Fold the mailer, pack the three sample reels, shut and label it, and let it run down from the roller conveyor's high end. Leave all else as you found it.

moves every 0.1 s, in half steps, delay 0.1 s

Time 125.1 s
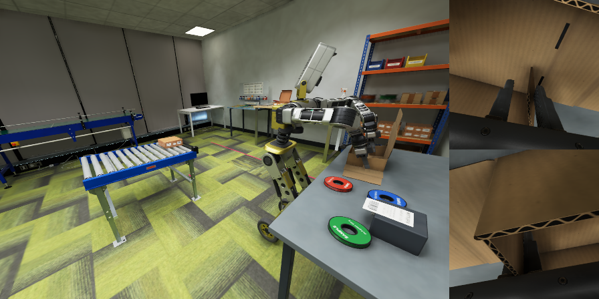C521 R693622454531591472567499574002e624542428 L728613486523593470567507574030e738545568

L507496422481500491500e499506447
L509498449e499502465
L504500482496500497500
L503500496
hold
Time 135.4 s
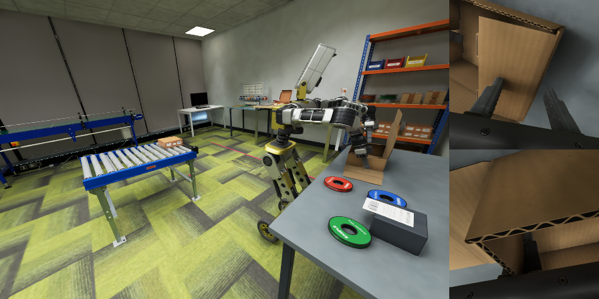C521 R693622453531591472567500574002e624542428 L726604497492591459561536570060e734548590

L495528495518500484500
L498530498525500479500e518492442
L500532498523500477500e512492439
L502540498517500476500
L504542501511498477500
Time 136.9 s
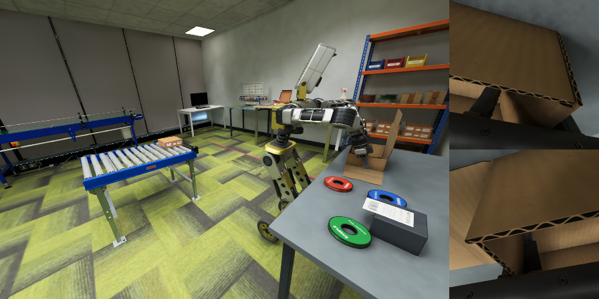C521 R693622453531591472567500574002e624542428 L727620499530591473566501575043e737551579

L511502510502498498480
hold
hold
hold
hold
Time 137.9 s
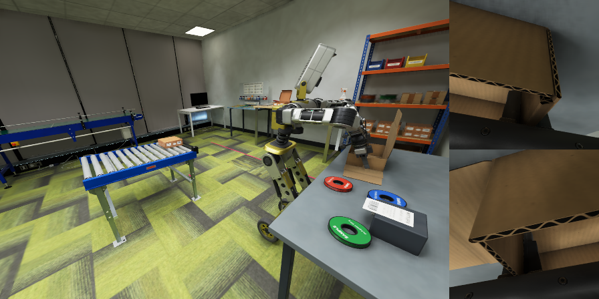C521 R693622454531591472567500574002e624542428 L729620501531591473566500575009e737551581

L499504496
L499508496
L499512496
L499516496
L499522496
L499524496
L499524496500498500504
L499524496
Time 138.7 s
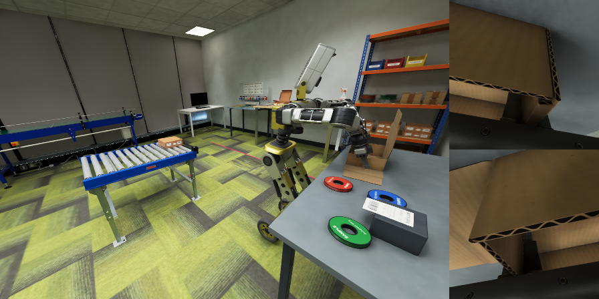C521 R693622454531591472567500574002e625542428 L729620501531591473566500575009e737551580

hold
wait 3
R498512498500502500522 L499520496
R496504497500500500500 L499516496
R488472498503498505500
R482434501507496509500
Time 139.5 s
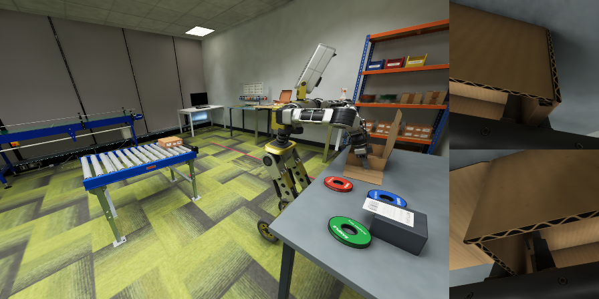C521 R692621454531591473567500574024e623541427 L729620501531591473566500575009e737552580

R481408503512498514500
R478410501515498520500
R468434481517500521500e461464487
R455466457517500521500e450482479
R446498438516500518500e439504471
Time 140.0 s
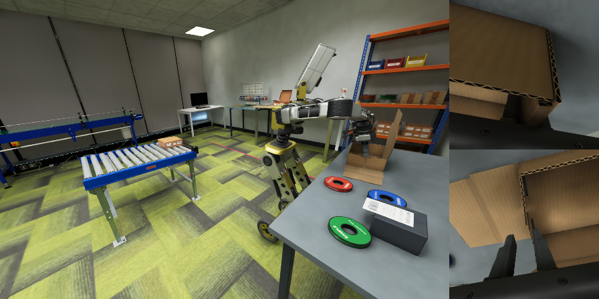C521 R685601452517597486566500575024e613531423 L729620500531591473566500575009e737552580

R443522428512500514500e437518471
R440534425509500511500e437520475
R440534425509500511500 Le501500490
R441532427509500511500
R443536428509500509500
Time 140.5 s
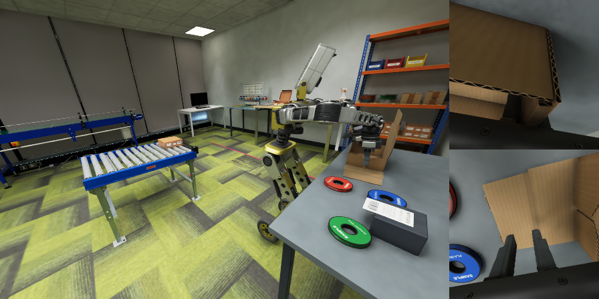C521 R669607432505600496565500576024e596536417 L729620500531591473566500575009e737551580

R455556443505500507500
R471570462503500506500
R486548482
hold
R502502498
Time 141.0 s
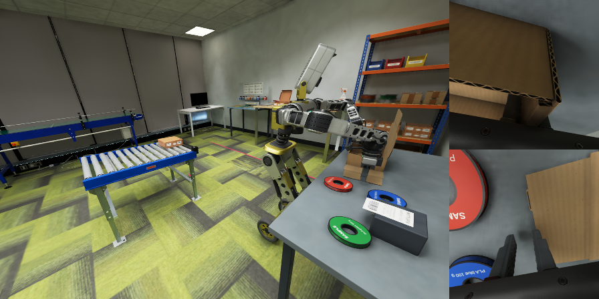C521 R660619421500600500565500576024e591543415 L729620500531591473566500575009e737551580

R502502498
hold
hold
R499514504500502500475
R499524508500504500500
R501526508
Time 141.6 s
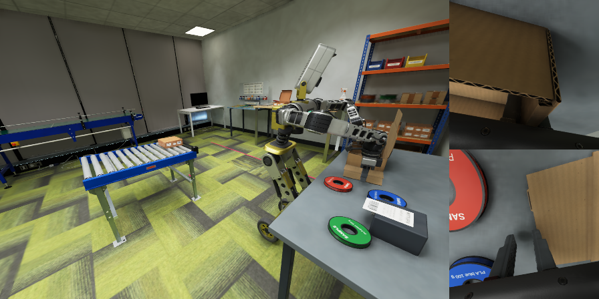C521 R659621422500600500566500575003e591544415 L729620500531591473566500575009e737551580

R505518507
R507510507
R511504508
R511502510
R509498507
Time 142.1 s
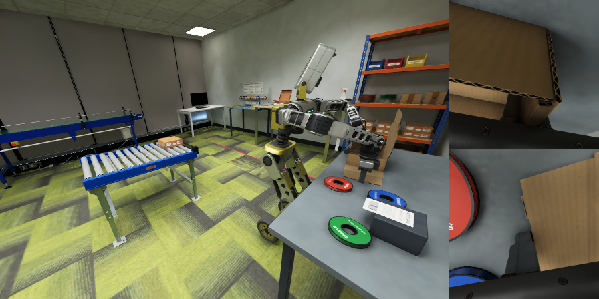C521 R661624424500600500567500575000e593545416 L729620500531591473566500575009e737551580

R505488505
R507478505505500497500e496484499
R507476507514500488500
R507480507523500479500
R507486507528500476500
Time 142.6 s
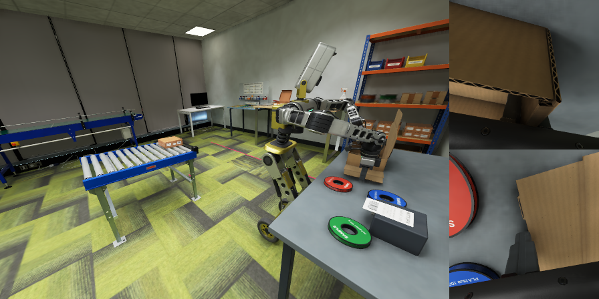C521 R661619424505600505567493574000e588544415 L729620500531591473566500575009e737550580

R507488509530500474500
R507492509530500474500
R507496507530500474500
R507498509528498474500
R507498509528498476500
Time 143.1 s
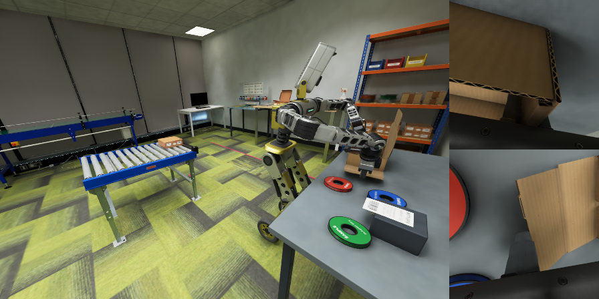C521 R662617425528591530561459568000e576551415 L729620500531591473566500575009e737550580

R509500509528500476500
R511500512525500477500
R519496521515504478500
R530490532507508479500
R537484539498512484500
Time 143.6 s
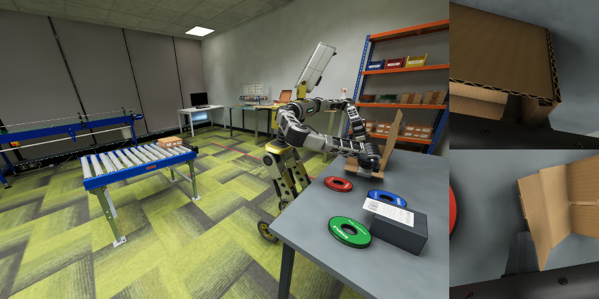C521 R664616428546576545551435557000e570557416 L729620500531591473566500575009e737550580

R537480539493512489500e503484496
R540476544493510491500
R542472548497506494500
R544468548497506494500
R539470542497506495500
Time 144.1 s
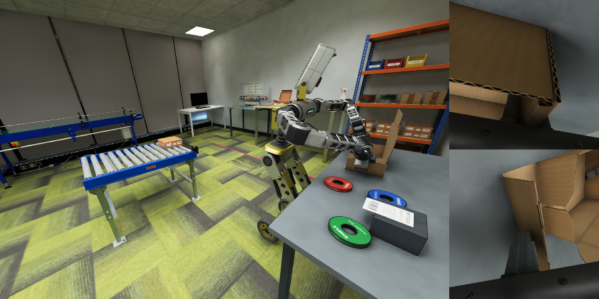C521 R674609439557573537550433555000e574553415 L729620500531591473566500575009e737551580

R525480526
hold
R502500502
hold
hold
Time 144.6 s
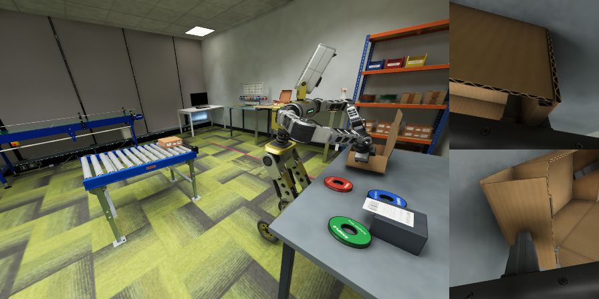C521 R678605444559573535550433555000e576551415 L729620500531591473566500575009e737551580

R502504500491500507540
R504504503480502513540
R518488519477502517540
R534474535479500519523e574448502
R539476542483498518500e582454507
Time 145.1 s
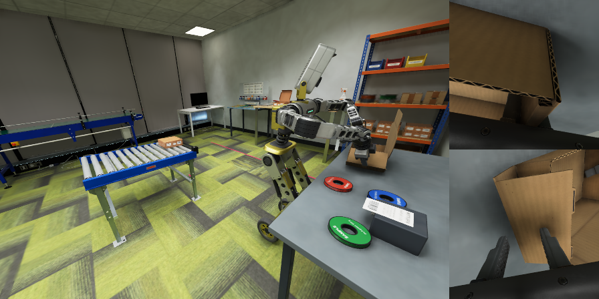C521 R681604447552582524556446562058e586543415 L729620500531591473566500575009e737551580

R537484537488498516500e579466513
R535498535490498513500e567478513
R534508533493500509500e564486517
R528518528493500507500
R523522523491500509500
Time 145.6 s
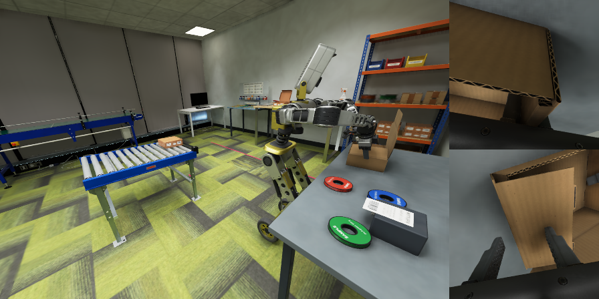C521 R690602457542590515561460568060e605537419 L729620500531591473566500575009e737551580

R516526514486500512500
R509528507484498516500
R504530503479500519500
R502530502475500521500
R502536500475500519500
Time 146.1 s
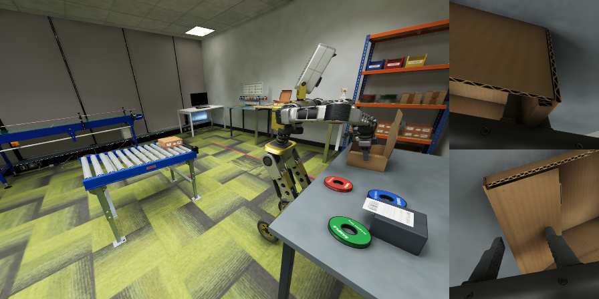C521 R693608460529596501566480573060e619535426 L729620500531591473566500575009e737551580

R501542496476502511500
R499542496477502503500e537500525
R497536495478500499500
R493528491479500491500
R490524486482500485500
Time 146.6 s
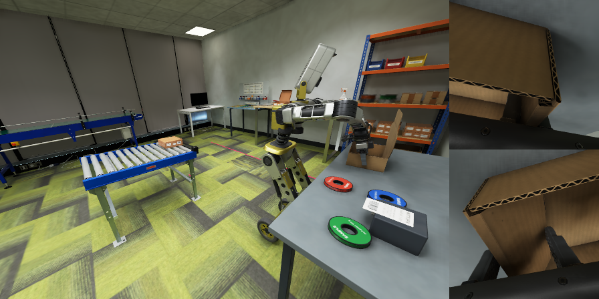C521 R692618459524595479567499574060e627535431 L729620500531591473566500575009e737551580

R493514491489500488500
hold
hold
hold
hold
R493502491500500500460
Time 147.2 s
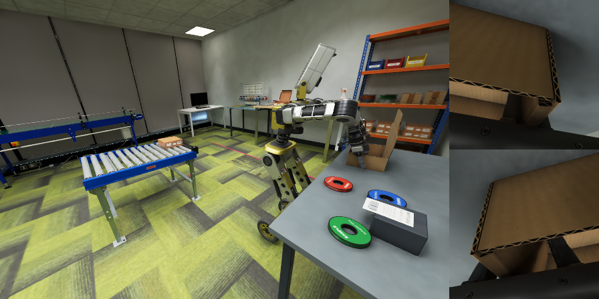C521 R691620458531591473567499574060e627535431 L729620500531591473566500575009e737551580

R488502484500500500460
R490500486500500502467
hold
hold
R502506500498500502496
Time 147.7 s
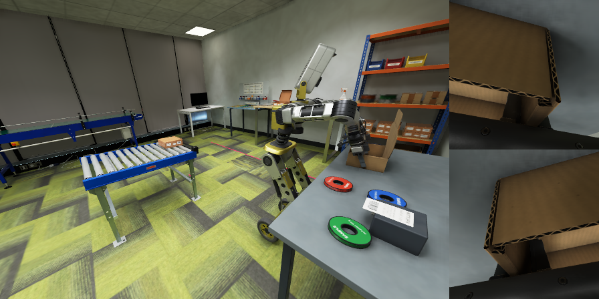C521 R689620456531591473567499574012e624535429 L728620500531591473566500575009e737551579

hold
R502504500
hold
hold
R502504500500500500496
hold
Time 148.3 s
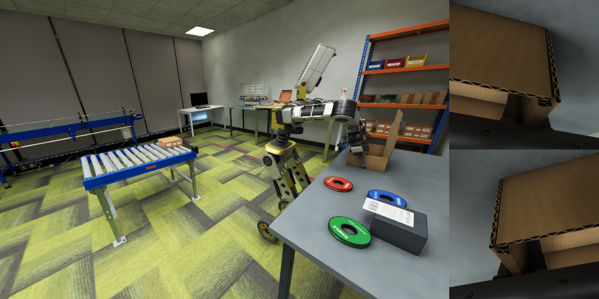C521 R689620456531591473567500575009e624535429 L728620500531591473566500575009e737551579

R504506503
R504510501
R504514501
R504520501
R504524501
R504524501
R504524501502502500504
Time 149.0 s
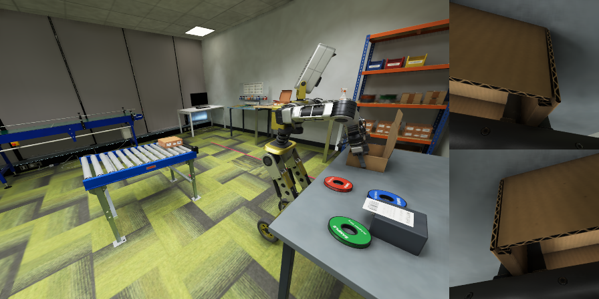C521 R689620456531591472566500575009e625535429 L728620500531591473566500575009e737551579

hold
hold
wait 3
R502512502e505498505
R502502502
R502500502
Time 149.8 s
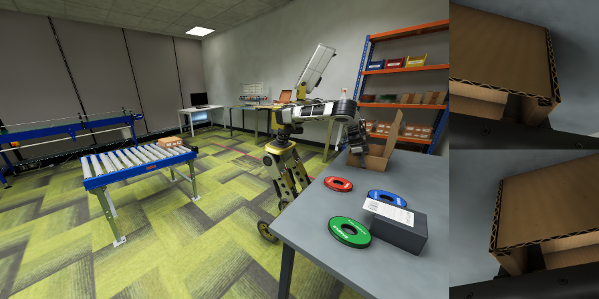C521 R689620456531591473567500574009e625534430 L728620500531591473566500575009e737551580

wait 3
R504504503
R504510503
R502514500
R502518500
R502520500
R502522500
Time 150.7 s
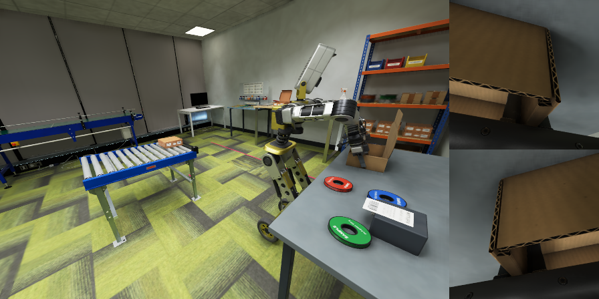C521 R689620456531591473567500574009e625535430 L728620500531591473566500575009e737551579

hold
hold
hold
R502512500
R502502502
R502500502
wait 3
R504504501
R504510501
R502514500
